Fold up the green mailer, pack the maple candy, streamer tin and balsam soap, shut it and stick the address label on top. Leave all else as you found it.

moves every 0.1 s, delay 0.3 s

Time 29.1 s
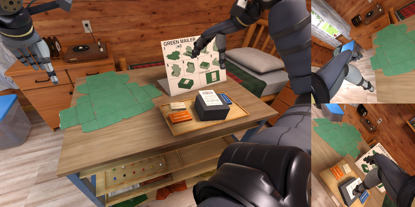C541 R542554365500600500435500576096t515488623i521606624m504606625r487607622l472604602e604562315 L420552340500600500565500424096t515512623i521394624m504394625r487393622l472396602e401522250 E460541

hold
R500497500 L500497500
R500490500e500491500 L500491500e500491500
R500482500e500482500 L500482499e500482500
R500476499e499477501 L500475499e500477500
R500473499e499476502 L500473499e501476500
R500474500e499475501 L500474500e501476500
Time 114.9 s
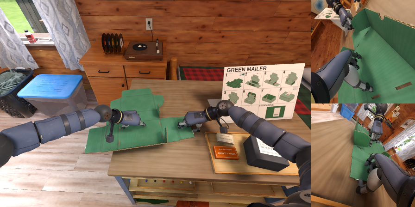C546 R538658350481598502402481508033t516513608i516578608m506543575r490541566l479539559e608599285 L469656355497594533401502483070t514512621i515398624m507457574r490460566l478461559e396581285 E488546

R493498502500501510500 Lt506496501
R493495502500501509500 Li505510503
R492492502500500507500t499503498 Lt504496501
R491490502500499506500 Lt505496501
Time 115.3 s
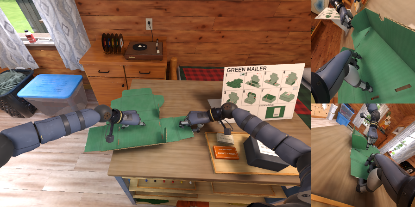C546 R538656350467594504406466508028t517518606i516578608m506543575r490541566l479539559e609601282 L469656356497594533401503483070t513512622i514399625m507457574r490460566l478461559e396581285 E488546

R490490502500500505500t499501499 Lt503496501
R491495502 Lt505497501
R492500502499500502500
Rt499500499 Lt503497501i506510502
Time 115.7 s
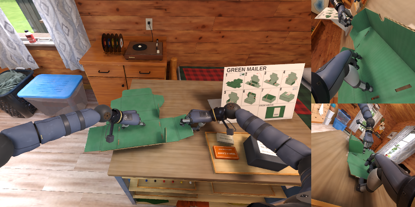C546 R537651350458591505409458507027t517519606i516578608m506543575r490541566l479539559e609602280 L469656356497594533402503483069t514512622i515399625m507457574r490460566l478461559e396581285 E488546

hold
Rt499500500 Lt505497501
R493502503 Lt503496502
R490496502499500503500t499500500 Lt505497501
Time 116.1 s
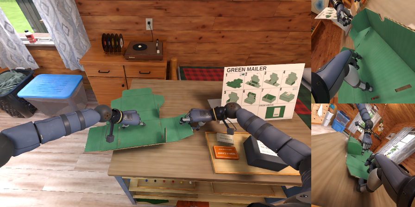C546 R536650350457590505410457508028t516518606i516578608m506543575r490541566l479539559e609602280 L469656356497594533402503483069t514512622i515399625m507457574r490460566l478461559e396581285 E488546

R485489502500500505500t499501499 Lt500496501
R480486501500499506500 Lt505496501
R476487500500499506500e497501502 Lt504496501
R472492499 Lt501496501
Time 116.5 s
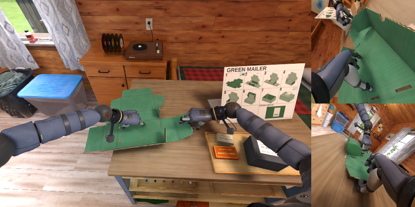C546 R536649350456590505411456508030t516516607i516578608m506543575r490541566l479539559e609602280 L469656356497594533402503483069t514512622i515399625m507457574r490460566l478461559e396581285 E488546

R472493499500500503500 Lt505496501
R472497498500500501500 Lt503497501i505510503
R471503497499500499500t500499500 Lt500497501
R472508498499501496500 Lt503497501
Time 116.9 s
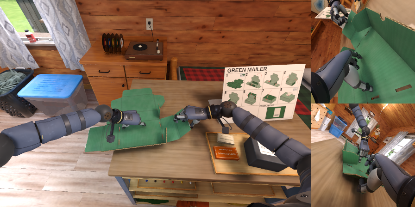C546 R526642348450587505414450507028t515517606i516578608m506543575r490541566l479539559e609602280 L469656356497594533402503482069t514511622i516398624m507457574r490460566l478461559e397581285 E488546

R470515497498500495500l500499501 Lt505497501
R468523497498500494500t502503499r499500503
R468526498497500495500t501505498r499499504 Lt502498501
R476520501498500498500t500507498r499499504l500499501 Lt503498501i509500501
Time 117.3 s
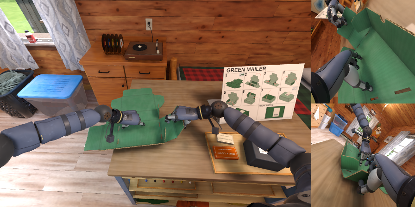C546 R516642347454588506412453507033t514513608i516578608m506543575r491541563l479540558e605604283 L468656356496594533402503482066t514510622i514402626m507457574r490460566l478461559e396582285 E488546

R484510503t499510497 L499522495t502498500i509496500
Rt498512495r500498502 L500522494t504498500i510494500
Rt497514494r500498502 Lt505498501i511493500
Rt497515493r500497502 Lt505498501i512493500
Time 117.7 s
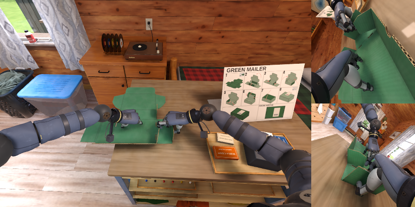C546 R509650345462592505408462507038t518508610i516578608m506543575r490542566l479539560e602605286 L468656357496594534402503481061t515510623i512412627m507457574r490460566l478461559e396581285 E488546

Rt497516492 Lt504498501i513492500
R495496505t496517490 Lt503498500i513491499
R504486507498501506500r501497502 Li514490499
R513481508t495516489r501496502 Li514490499
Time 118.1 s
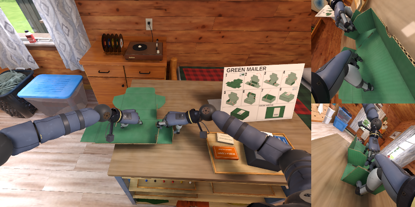C546 R509650345462592505408462507037t518509610i516578608m506543575r490542566l479539560e601606286 L467655357495594534402502480061t516510623i513410627m507457574r490460566l478461559e396581285 E488546

R520483510498500505500e512491496 Li514493499
R525488511t495506493r500497504e512489497
R530492512498500501500t497502496
R533493510498501497500t498498499 L502522494i511500501
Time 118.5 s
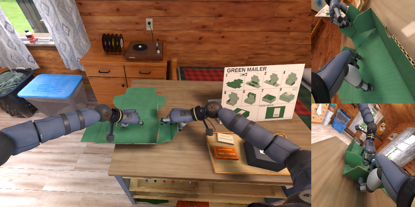C546 R514643346459591505409459507023t516523605i516578608m506543575r491540565l479539560e605603285 L468656357495594534402502480064t515509623i516403626m507457574r490460566l478461559e397581286 E488546

R532494508498500492500t500495501r500501499
R521488506499499490500t502491504r500502498 Li510502502
R504480505499496490500t503491505
R492474503499494490500t502492504 Li509501501
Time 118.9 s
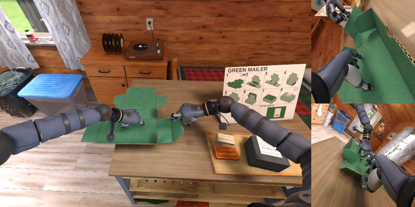C546 R527639348461592504409460508018t513528601i516578608m506543575r490538568l479539560e610598283 L468655357495594534402502480065t516509623i517402625m507457574r490460566l478461559e397580285 E488546

R488471503499494490500r500501500 Li509500500
R491478503499496493500 Li509499500
R495490503499498497500t500499500 L501523494i509498500
R499500503499499499500 Li508498500
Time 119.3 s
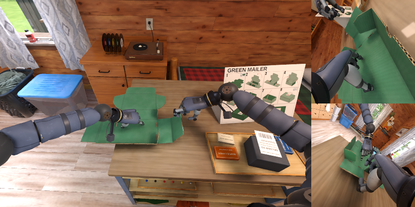C546 R529630349475597502403474503028t516517607i516578608m506543575r490539566l479539560e612592288 L468655357495594534402502480065t516510622i517404626m507457574r490460566l478461559e397581285 E488546

hold
Li508497500
hold
Li508497499
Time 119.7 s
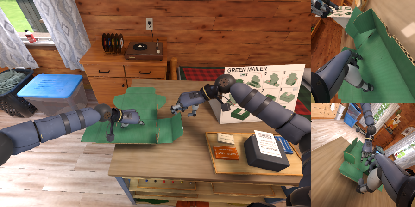C546 R527625349480598500402480500029t516516607i516578608m506543575r490540566l479539560e610590292 L468655357495594534402502481065t515510622i516403626m507457574r490460566l478461559e397581285 E488546

Li508496499
Li508495499
Li508495499
L501522495
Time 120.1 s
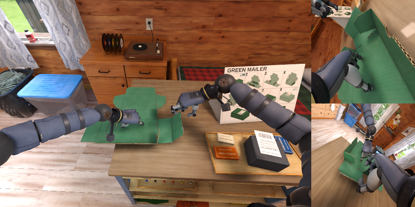C546 R527625349479598500402479500030t516516607i516578608m506543575r490540566l479539560e610590292 L468655357495594533402502481065t515509622i516403626m507457574r490460566l478461559e397580285 E488546

hold
Li508497500
Li508498500
hold
Li508499501
Li508501502
Li508501501
hold
Li508500500
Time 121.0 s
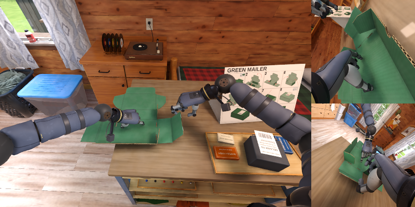C546 R527625349479598500402479500030t516516607i516578608m506543575r490540566l479539560e610590292 L468655357495594533402501481065t515509622i516402626m507457574r490460566l478461559e397580285 E488546

hold
hold
hold
Li508501501
hold
Li508502501
Li507502501
hold
Li507503501
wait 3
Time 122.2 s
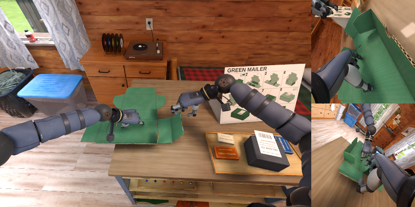C546 R527625349479598500402479500030t516516607i516578608m506543575r490540566l479539560e610590292 L468655357495594533402502481065t515510622i515403625m507457574r490460566l478461559e397581285 E488546

Li508504502
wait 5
Li508503501
Li508502501
hold
Li508501501
hold
hold
Li508500500
Li508499500
hold
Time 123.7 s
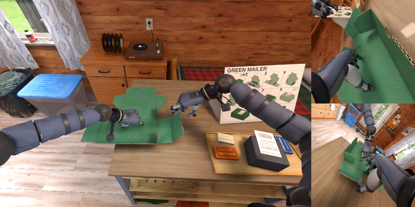C546 R527625349479598500402479500030t516516607i516578608m506543575r490540566l479539560e610590292 L468655357495594533402502481065t515510622i515403626m507457574r490460566l478461559e397581285 E488546

Li508499500
R498502502500502500500t501505499i501495500 L500516495t502486503i503507501
R492503498500508502500 L499499494495500502500t501484499i500512494e498491502
R487504493499513503500i501495500 L497482493495498500500t501482493i501513493
R484503488499515503500t500501500i500498499r500500499l500500499 L491472493495494496500t501486488i500513486
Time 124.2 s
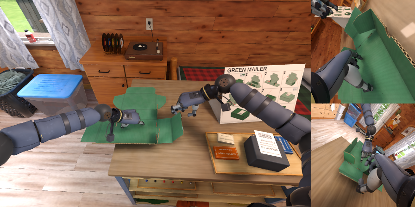C546 R527625349479598500402479500029t516516607i516578608m506543575r490540566l479539560e610590292 L468655357495594533402501481065t515509622i515402625m507457574r490460566l478461559e397581285 E488546

R483501485500516503500t500498500i500499500 L488470490495491491500t501490486i501510487
R482501486501516503500t500499500i500498499 L485476488494490489500t501488490i501510491
R482503488500515503500t500505499i501493498m500500497r500500498l500501498 L485480490494490489500t500494494i500503496
R483504488500515503500t500499500i500500501m500500499r500500499l500500499 L486482491493490489500i500503499
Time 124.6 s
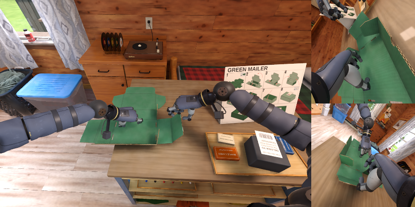C546 R521626344476597504405476518022t517521606i517572607m506543575r490540566l479539560e612589287 L465648352497596526403504475036t515489614i515419614m507457574r490460566l478461559e392575282 E487546

R483504488500516504500t500501500i500500501r500500501l500500501 L487482491494489489500t500500499
R483503487500516504500t500500501i499503501m500500502 L487481490494489490500t500493499i501509498m500500498r500500498l501499499e482493482
R483502487500515504500e493518493 L486482489494490490500t500496500i500502500m499500500r500500501l501500500e483493482
R483502487500515503500e489524492 L486484489494489489500t501496500i501505499m500500499r500500499l500500499e483494481
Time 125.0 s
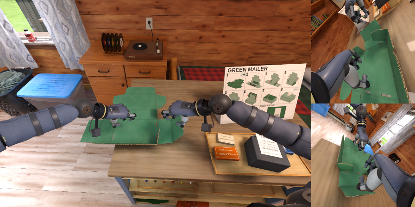C546 R515627340474596509411473537018t517522606i517568606m506543573r491540564l479539558e614590284 L461640348508598519409515462025t516481606i516425608m507457574r490460566l478461559e384574275 E488546

R483503488500516503500e484530490 L488487488495488490500t500504501i499497501m500500501r500500501l500500501
R482503489500516503500e479535487 L489492486497487492500t500502501
R483503489500516503500 L491497484499486494500t500501500
R484502488500515503500 L493501482499486495500i500499500
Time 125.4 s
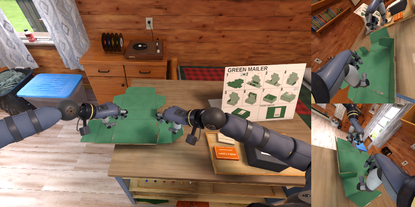C546 R506628334471595515425468558020t517522607i517571607m506543575r491540566l478539560e612597280 L455631343522597513421526444017t517476606i517432607m506457573r490460565l479461559e376571267 E488546

R485502489500514503500 L495503482500487495500e489505478
R485503489500514502500 L497506481500486496500e491526471
R483503488500515502500 L496507481501485497500
R482503488500516503500 L494507481501484497500
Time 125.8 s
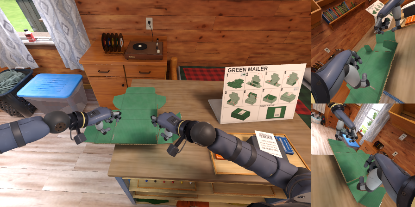C546 R499629330471593522442465573020t517522607i517571607m506543575r491540566l478539560e602612274 L451630336528595516436531429021t516478606i517428608m506457574r490460566l479461560e370567259 E488546

R482502488500516503500 L494507481501484497500
R483503488500516503500 L495507481502484497500
R483505488500515502500 L495507481502484497500
R485514490500513502500 L495507481501484497500
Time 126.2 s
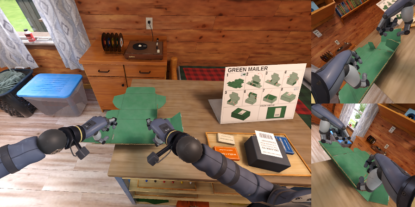C546 R492630325472592527461463584020t517522607i517571607m506543575r491540566l478539560e587625266 L450632328528593523455534418021t516478606i517428608m506457574r490460566l479461560e367579246 E488546

R488522492501510502500 L496506482501484497500
R494518495501506501500 L498504488501489498500
hold
hold
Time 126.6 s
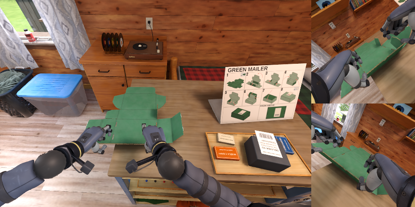C546 R486634321475591533481462591020t517522607i517571607m506543575r491540566l478539560e572634256 L447635320526591531477537410021t516478606i517428608m506457574r490460566l479461560e368589233 E488546

hold
hold
R500500499
L500500499
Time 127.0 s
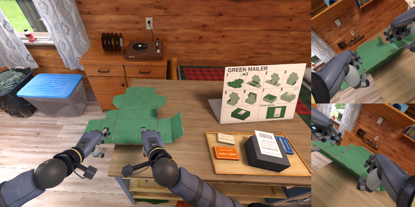C546 R484637320475591534484461591020t517522607i517571607m506543575r491540566l478539560e569635251 L447636318525591534483538409021t516478606i517428608m506457574r490460566l479461560e369593228 E487546

hold
hold
R500512505t500504500i500497500e504498502 L500514507501500500500t500497500i500503500
R499523509501501500500t501505500i501495500e506498501 L500525514t501495500i501505500
R500523511 L501525514501500500500
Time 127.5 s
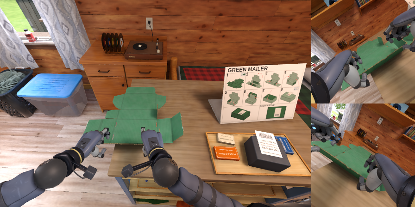C546 R484637320476591534484461591020t517522607i517571607m506543575r491540566l478539560e569635252 L447636318525591534483538409021t516478606i517428608m506457574r490460566l479461560e369593228 E488546

R500518509i500497500 L500518511i500503500
R501514508t500502500 L500515508t500498500
R500512506t499500499i500497499m500500499 L500513506t500499500
R500507504t500501500i500499500 L500508504t500500499i501504499r500500499l500500499
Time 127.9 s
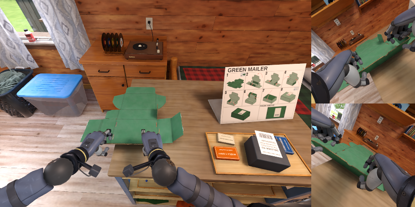C546 R484644323476591535485461591014t517526607i518567607m506543575r491540566l478539560e571634252 L447643323525590535483539410014t517474606i518433608m506457574r490460566l479461560e372597230 E488546

Rt500501499i500497499 L500503502t500496498i501507497m500500497r500500497l500500497
Rt500501500i500501500 Lt500494498i501507497l501500497
Rm500500501 Lt500500501i499497501m500500501r500500501l501500501
Ri500502501 Ll500500502
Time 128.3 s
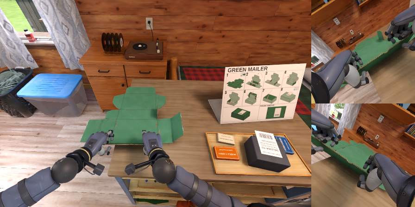C546 R484649325476590535485461591011t517528606i518565607m506543574r491540566l478539560e571634252 L447649325525590535483540410012t517472606i517435607m506457574r490460566l479461560e374601231 E488546

Rt500499500 Li499495502l500500502
R500500499
R500499497
R500498497
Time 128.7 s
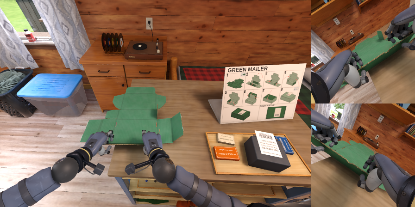C546 R484649326476590535485461591010t517529606i518565607m506543574r491540566l478539560e571634252 L447649326525590535483540410009t517470606i518436607m506457573r490460565l479461559e374601231 E488546

R500498498
hold
hold
Rt500502500i500497500 Lt500498500i500502500
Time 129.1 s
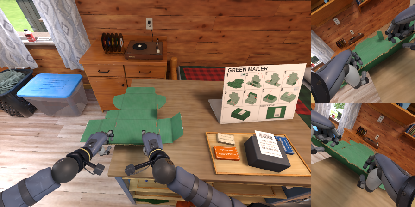C546 R484648325476590535485461591011t517528606i518566608m506543575r491540566l478539560e571634252 L447649326525590535483540410011t517471606i517434608m506457574r490460566l479461559e374601231 E488546

Rt500505500i500495500 Lt500495500i500505500
Ri500495500
Ri500495500 Li500505500
Ri501495500 Li500505500
Rt501501500i501495500 Lt500499500i500505500
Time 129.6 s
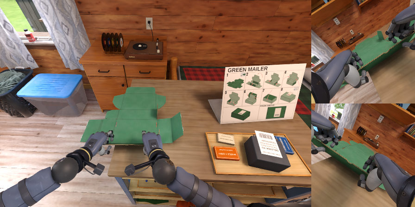C546 R484648325476590535485461591007t517531606i518562608m506543575r491540566l478539560e571634252 L447649326525590535483540410006t517468606i518437608m506457574r490460566l479461559e374601231 E488546

Rt501502500i501495500 Lt500498500i500505500
Rt500503500i500495500 Lt500497500i500505500
Rt499504500i500495499 Lt500497500i501505500
Lt500497500
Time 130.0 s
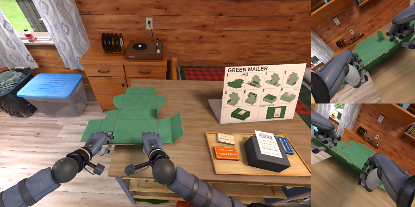C546 R484648325476590535485461591001t518534606i519556608m506543575r491540566l478539560e571634252 L447649326525590535483540410001t517466606i518443608m506457574r490460566l479461559e374601231 E488546

Rt500500499 Lt501498498i501503498
Rt502507495i502492495m500500498r499500498l501500498 Lt502492494i502508493m500500498r500500497l500500498
Rt502514491i503487490m500500497r500500497 Lt502486490i503514489m500500497l501500497
Rt502516490i503485489m500500497r500500497l501500497 Lt502484491i503514490m500500497r500500497
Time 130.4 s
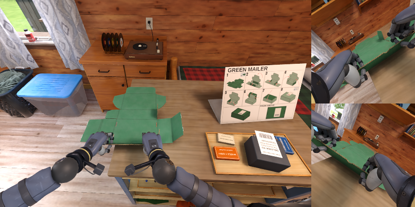C546 R484648325476590535485461591000t517536607i519553608m506543575r491540566l478539560e571634252 L447649326525590535483540410000t517464607i519447609m506457574r490460566l479461559e374601231 E488546

Rt501517490i502484488m500500497r500500497 Lt502484491i503514491m500500497r500500497l501499497
Ri503484489m500500497r500500497l501500497 Lm500500497
Rm500500497r500500497 Lm500500497r500500497l500500498
Rt502517490m500500497r500500497l500500498 Li503514490m500500497r500500497l500500498
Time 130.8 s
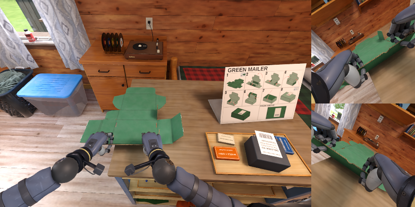C546 R484648325476590535485460591000t518537605i519551607m507543572r490540563l479539557e571634252 L447649326525590535483540410000t518463605i519448607m507456571r490460563l479461557e374601231 E488546

Rm500500497r500500497l500500498
Lm500500497r500499497l500499498
Rm500500497r500501498l500501498
hold
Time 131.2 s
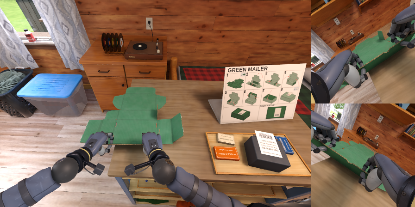C546 R484648325476590535485460591000t518537606i519551607m507544568r491540560l479539554e571634252 L447649326525590535484540410000t518463606i519449607m507456569r490460559l479460554e374601231 E488546

Rm500500497 L500501501m500500497r500499499l500499499
Rm500501498r499501499l500501499
hold
Lm500500498r499499499
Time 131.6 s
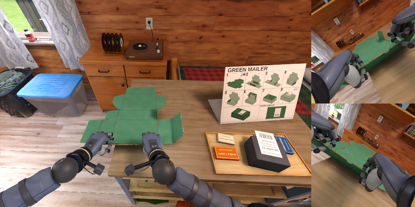C546 R484648325476590536485460591000t518537606i519551608m507544565r491541557l479540552e571634252 L447649326525590535484540410000t518463606i519449607m507455567r490459557l478459552e374601231 E488546

Rm500500499r500502499l500501500
R505501500 L505501500
R516501498500498500500 L515501497500499500500
R526501497 L525501495500498500500
R531501497500498500500 L530501494500498500500
R531501497499497500500e536485499 L530501494500498500500e517517508
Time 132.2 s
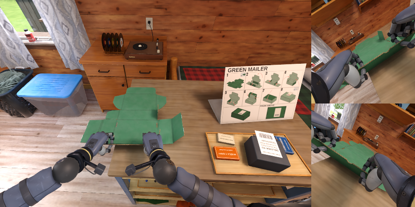C546 R486648325476590536485460591000t518537606i519551608m507545562r490543556l478542551e572634251 L448649326525590535484540410000t518463606i519449607m507454564r490457556l478458551e375601231 E487546

R530501497e537483500 L529501494500498500500
R529501497500497499500 L529501495500498500500
R529501497 L529501494
R525501497499498500500 L525501495499499500500
